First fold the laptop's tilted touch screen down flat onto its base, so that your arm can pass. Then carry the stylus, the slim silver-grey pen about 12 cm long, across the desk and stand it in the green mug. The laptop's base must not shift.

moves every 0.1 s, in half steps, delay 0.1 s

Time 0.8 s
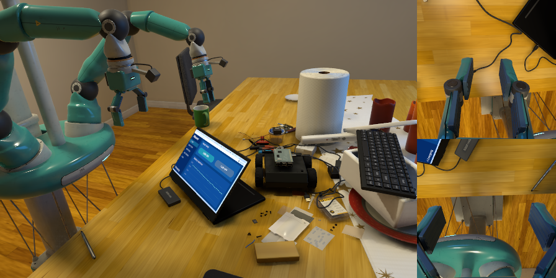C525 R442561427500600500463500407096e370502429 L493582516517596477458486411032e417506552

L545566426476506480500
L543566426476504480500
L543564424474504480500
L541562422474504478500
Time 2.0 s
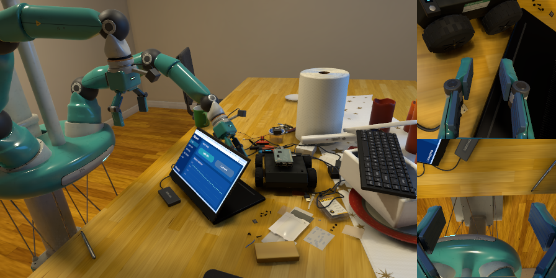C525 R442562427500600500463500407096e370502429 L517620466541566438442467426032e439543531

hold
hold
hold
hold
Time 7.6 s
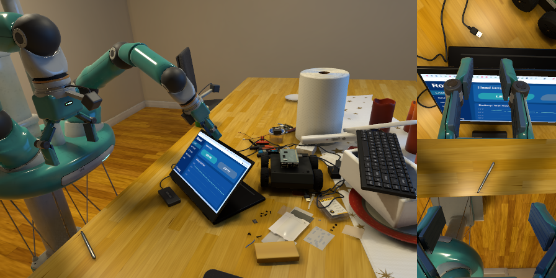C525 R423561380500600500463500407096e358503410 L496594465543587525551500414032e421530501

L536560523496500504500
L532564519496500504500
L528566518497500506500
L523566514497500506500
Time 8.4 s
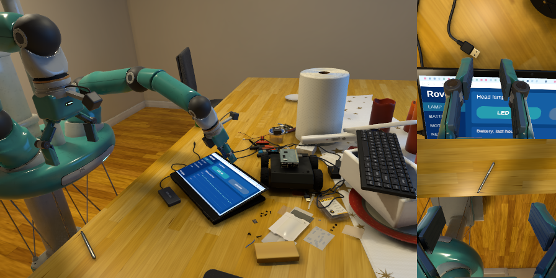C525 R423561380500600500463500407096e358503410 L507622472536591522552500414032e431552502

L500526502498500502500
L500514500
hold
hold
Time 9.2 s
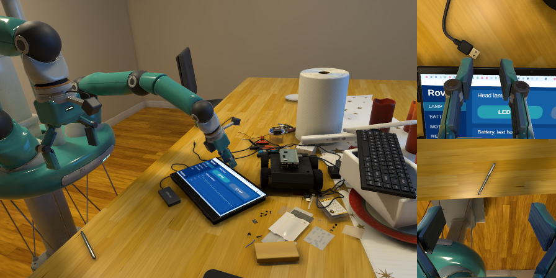C525 R422566382502600499459500409096e356502411 L507624472533592519550500413032e431555503

R466584525495522486500 L467418495486516523500
R468586525493522487460 L459418494486518527500
R468582525493522489460 L449424493487518529500
R468576525493522491468 L439430491489518531500
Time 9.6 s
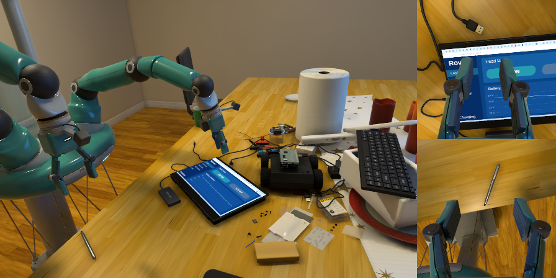C525 R416585387510599493445500417057e347498411 L500608471518598507540500408032e431544507

R468570525493520491500 L431438492489518531500
R468566527493518491500 L427446491491518531500
R466560527493516493500 L421452491491518531500
R468552525493516493500 L417460489493518533500
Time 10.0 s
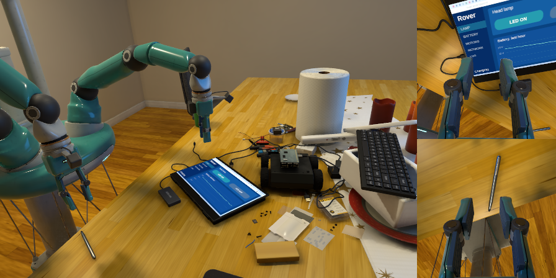C525 R408603393516598485432500426032e346498411 L483595468494600498525500403032e428532511

R468548525493514493500 L415464490493518533500
R470542523495514494500 L413468490495518533500
R470536523496514496500 L413468490495518533500
R472530521496512496500 L413468490497518532500
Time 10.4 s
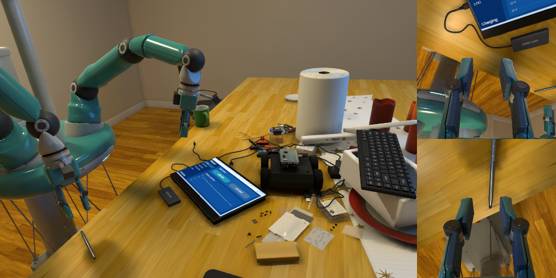C525 R402612397518596480426500433032e347499410 L468589466474596496514500401032e426528512

R474526520495510494500 L415470492499518532500
R478522518496508496500 L425472491499516528500
R480516518498506498500 L441478493498512524500
R489508511 L466486497499506514500
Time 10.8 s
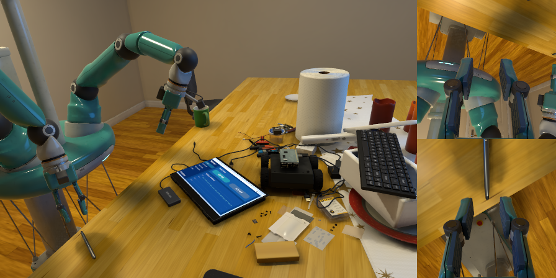C525 R397618402519595476422500438032e350500409 L451584464454589499502499400032e424524512

hold
hold
hold
hold
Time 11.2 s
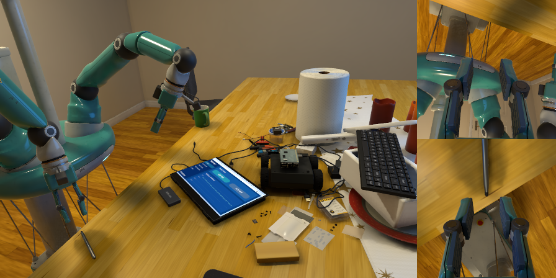C525 R396619403519595476421500439032e351501409 L449583464450587499500500400032e423524511

R512512483
R525530466
R525540464
R520540474
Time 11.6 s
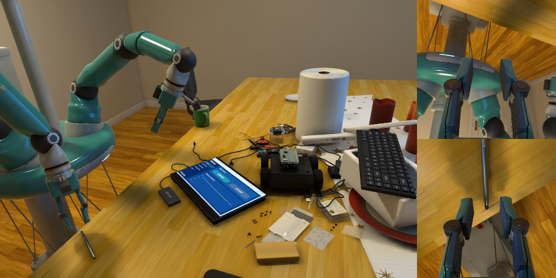C525 R400624398519595476421500439032e354504407 L449583464450587499500500400032e423524511

R511532487
R504524496
R500512498
hold
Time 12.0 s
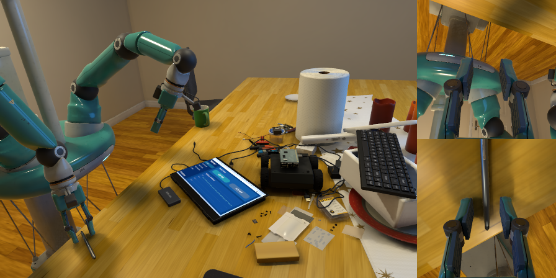C525 R402631395519595476421500439032e360511403 L449583464450587499500500400032e423524511

hold
hold
R500496500500500500468
hold
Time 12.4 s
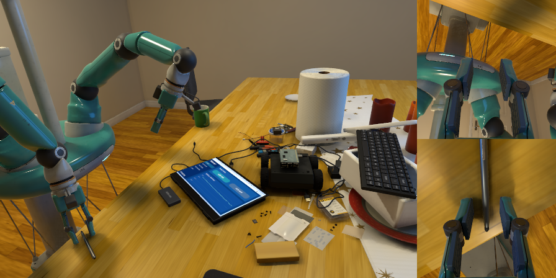C525 R402631395519595476421500439032e360511402 L449583464450587500500500400032e423524511

hold
hold
hold
hold
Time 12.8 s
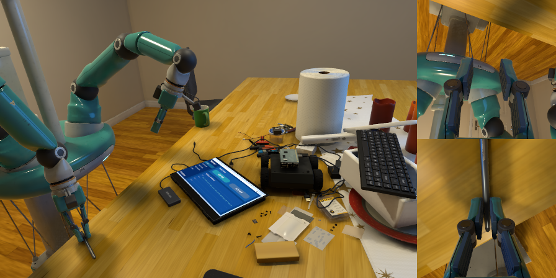C525 R402631395519595476421500439008e360511402 L449583464450587500500500400032e423524511

hold
hold
R498488500
R498472500
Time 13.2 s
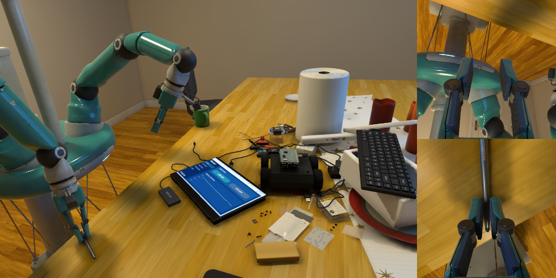C525 R402631395519595476421500439008e359511402 L449583464450587500500500400032e423524511

R498454502
R500440502
R500448500
R500472500
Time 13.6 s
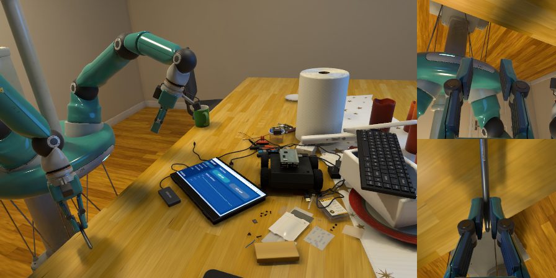C525 R402621395519595476421500439008e355505405 L449583464450587500500500400032e423524511

hold
hold
hold
R506476524498488498500
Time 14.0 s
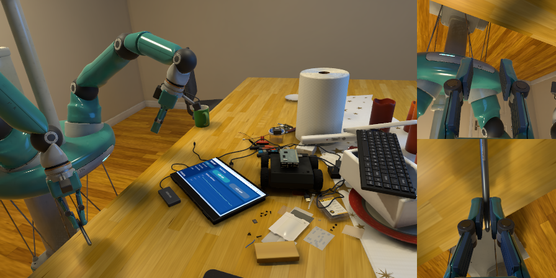C525 R402620395519595476421500439008e353503407 L449583464450587500500500400032e423524511

R517454551496476496500
R522444570495470494500
R527448578495468494500
R530456584497466494500
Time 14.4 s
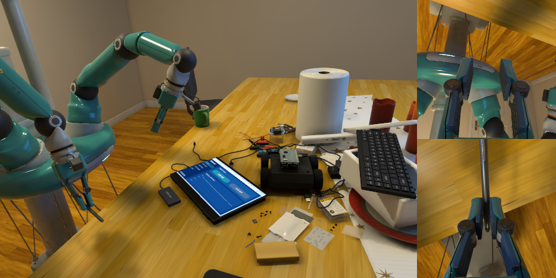C525 R407610408527594477435500424008e350497415 L449583464450587500500500400032e423524511

R532464587497464494500
R530470590497464494500
R532474591497466494500
R533478593497466494500
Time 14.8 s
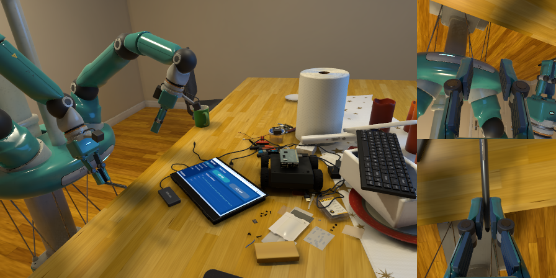C525 R414604428535592483457500410008e351494423 L449583464450587500500500400032e423524511

R533482593499466494500
R532486591499466494500
R532486591499466494500
R532486591499466492500
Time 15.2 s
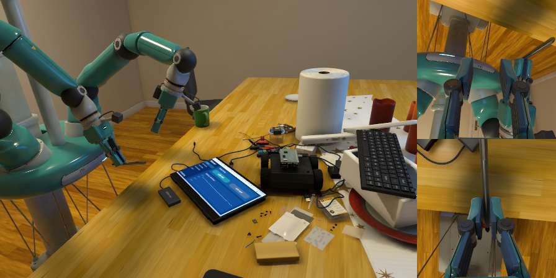C525 R421601448542590491481499402008e356493431 L449583464450587500500500400032e423524511

R530486586501468492500
R524488570502476496500
R517490553502484498500
R509492529
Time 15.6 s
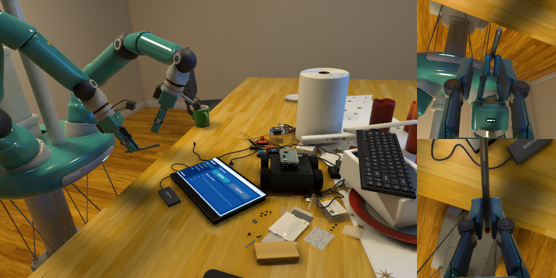C525 R426599462546589499498500400008e359493437 L449583464450587500500500400032e423524511

R503494510500498498500
hold
hold
L496518500
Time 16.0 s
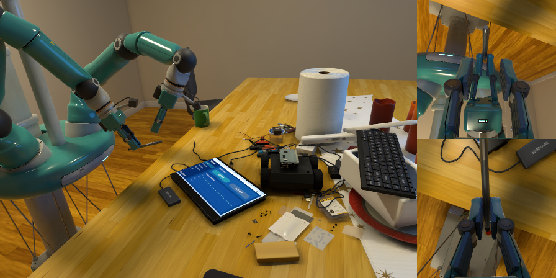C525 R427599464547588500500500400008e360493438 L449583464450587500500500400032e423524511

L494540501
L494546503
L494538503
L496528500
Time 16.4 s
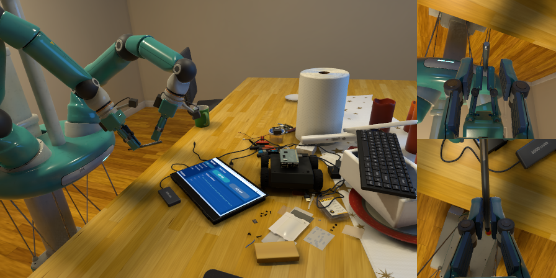C525 R427599464547588500500500400008e360493438 L448591464450587500500500400032e424525511

L496520500
L498510500
hold
hold
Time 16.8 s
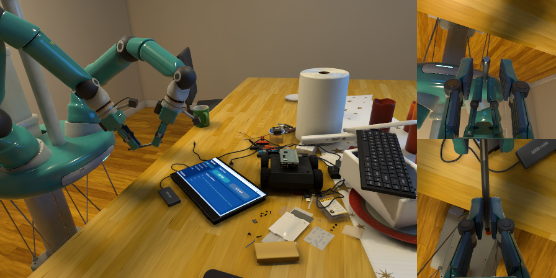C525 R427599464547588500500500400008e360493438 L447596464450587500500500400032e425526511

hold
L498496502500500500468
hold
L500496500
hold
L498496500
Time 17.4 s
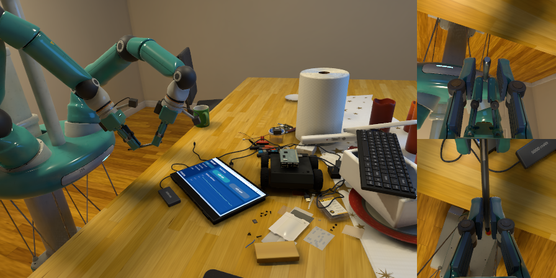C525 R427599464547588500500500400008e360493438 L447596464450587500500500400014e425526511

hold
hold
hold
hold
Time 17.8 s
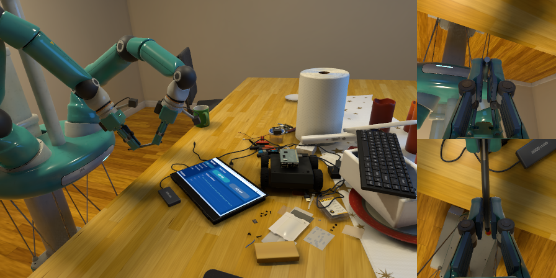C525 R427599464547588500500500400008e360493438 L447596464450587500500500400008e425526512

hold
R498498500500500500532
hold
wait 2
R500496502
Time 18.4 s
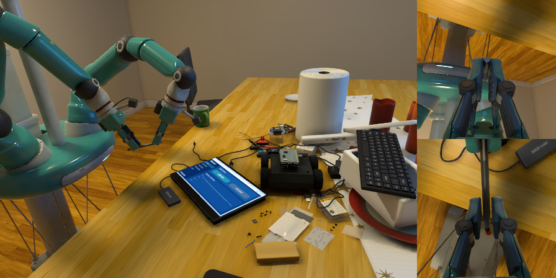C525 R427599464547588500500500400023e360493438 L447596464450587500500500400008e425526512

hold
hold
hold
R496480496
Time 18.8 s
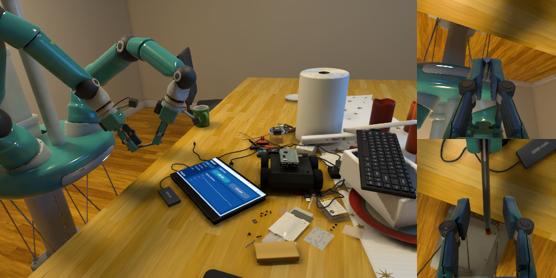C525 R427599464547588500500500400040e360493439 L447596464450587500500500400008e425526512

R491450489
R485438467 L504488518501498494500
R478454438 L510474547501494486500
R474474418 L519460573500490478500
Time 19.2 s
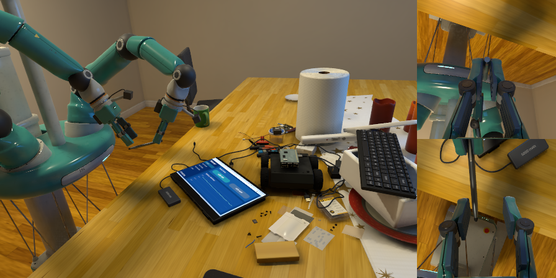C525 R425590459547588500500500400040e352490436 L448594467453588500501500400008e425525513

R474486414 L524456586502488474500
R477492422 L527456594504488474500
R482494435 L527458596504488474500
R488494457 L527462598504488474500
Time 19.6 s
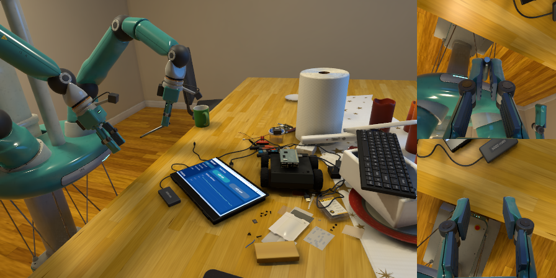C525 R420588442547588500500500400040e341489426 L453586486470595497510500401008e419510529

L527466598504488474500
L527470598506488473500
R500496500 L527474600508488473500
L527478602508488473500
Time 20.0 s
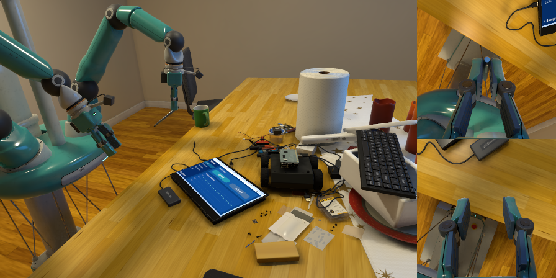C525 R419588438547588500500500400040e338489424 L459580507490599498519500402008e409500545

L527480602508488473500
L527484602508488473500
L527490602508488473500
L527492604510488473500
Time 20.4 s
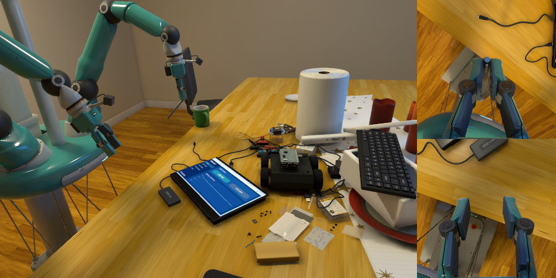C525 R419588438547588500500500400040e338489424 L466577532512599503529499404008e398494559

L527492604512486473500
L527492604512486473500
L527494602512488475500
L527496604512488475500
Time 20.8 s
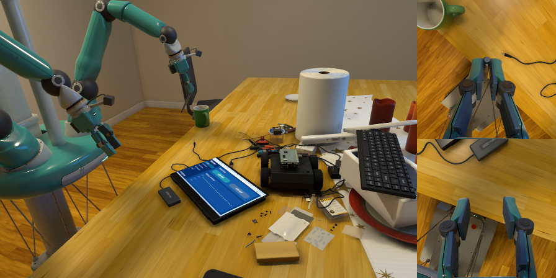C525 R419588438547588500500500400040e338489424 L472576554531594513538500407008e391493566

L527498604512488475500
L527500602512488475500
L527502600512488475500
L524502590512488479500
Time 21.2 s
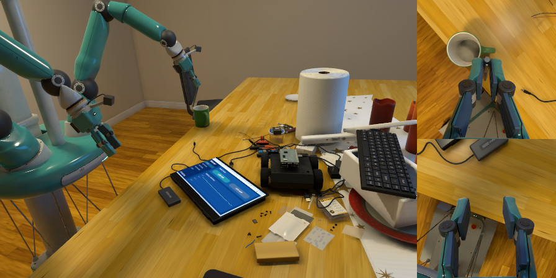C525 R419588438547588500500500400040e338489424 L478577574544587522545500411008e389493569

L519502575511490483500
L512502549509492487500
L506500522
hold
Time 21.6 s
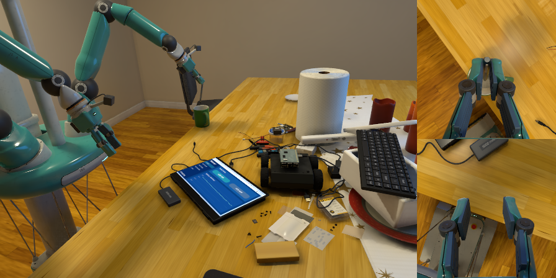C525 R419588438547588500500500400040e338489424 L481578587552580530550500414008e389494572

L500496500500500500500
hold
hold
L500530500
L500562498
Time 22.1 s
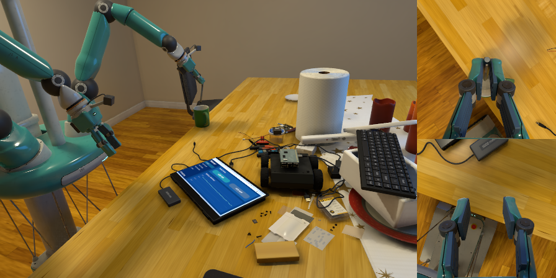C525 R419588438547588500500500400040e338489424 L481580587552580530551500414008e391495572

L502582498
L500582498
L498572498
L498558500
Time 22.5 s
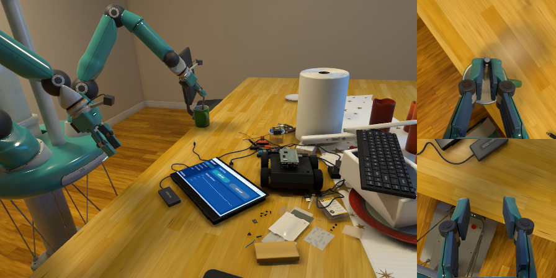C525 R419588438547588500500500400040e338489424 L482596587552580530550500414008e398499573

L500544500
L500532498
L500514500
L498502500
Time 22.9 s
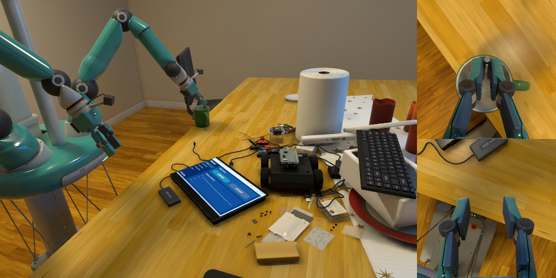C525 R419588438547588500500500400040e338489424 L482606587552580530550500414008e405504574

L498496500
hold
L500496500500500500528
hold
hold
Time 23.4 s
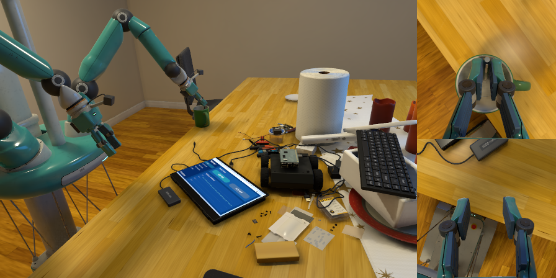C525 R419588438547588500500500400040e338489424 L482606587552580530550500414008e405504574

hold
hold
hold
L498492498
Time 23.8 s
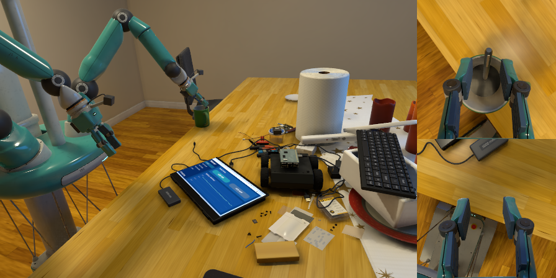C525 R419588438547588500500500400040e338489424 L482606587552580530550500414036e405504574

L489472495
L479448488
L468430485
L466426481
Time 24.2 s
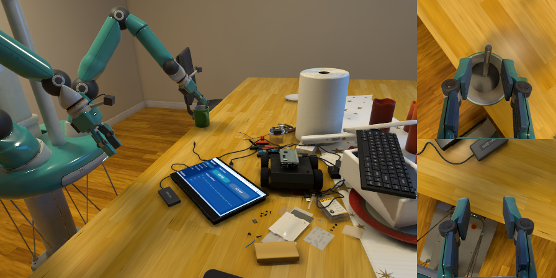C525 R419588438547588500500500400040e338489424 L479599585552580530550500414036e397498573

L468432483
L475444486
L485466493
hold
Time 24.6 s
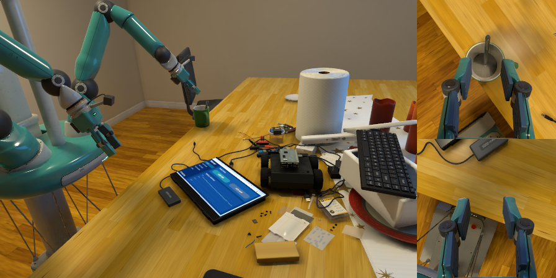C525 R419588438547588500500500400040e338489424 L473587582552580530550500414036e388493571

L500498500
hold
hold
hold
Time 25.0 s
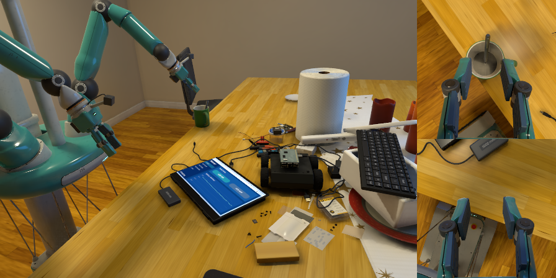C525 R419588438547588500500500400040e338489424 L472585581552580530550500414036e387493571

hold
hold
hold
hold
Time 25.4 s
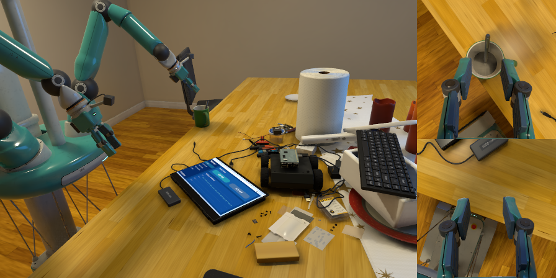C525 R419588438547588500500500400040e338489424 L472585581552580530550500414036e387493571

hold
hold
hold
hold
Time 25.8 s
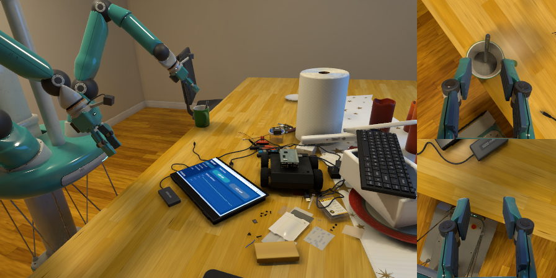C525 R419588438547588500500500400040e338489424 L472585581552580530550500414036e387493571

done
